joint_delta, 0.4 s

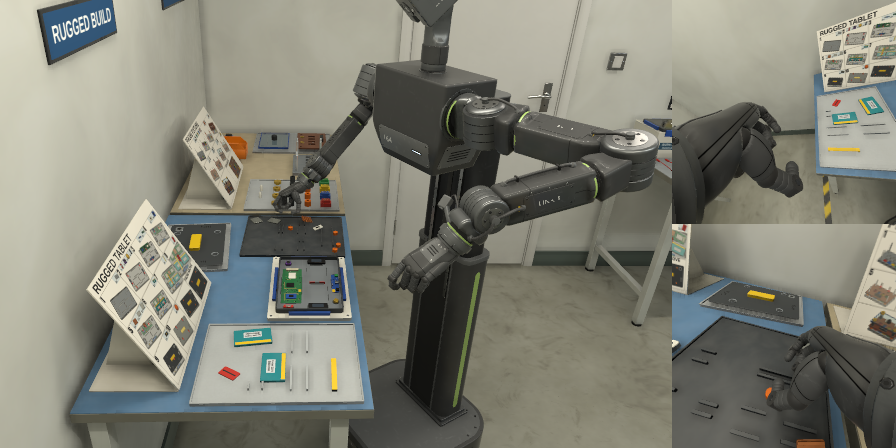R joints -66 45 18 105 154 2 -60, 222 -447 58, 30 39 -87, 79 -62 0, 16, tips 14 19 91, 14 59 92, 5 36 62, -8 34 55, -18 33 50. L joints 76 104 -91 124 86 -36 27, 398 374 307, 0 -31 -95, -100 0 0, 30, tips 13 -10 91, 13 -69 92, 5 -37 62, -8 -33 56, -18 -32 49. Torso joints 870. Base. Camera 993 1017 875, -49 -74 -46, -84 54 3

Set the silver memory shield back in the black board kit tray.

R529422518454388543666500t500501500i499500499m500499499r500500500l500500499 L500500499500499501500501t501500500m500500500r500500500l500500499 B500500500
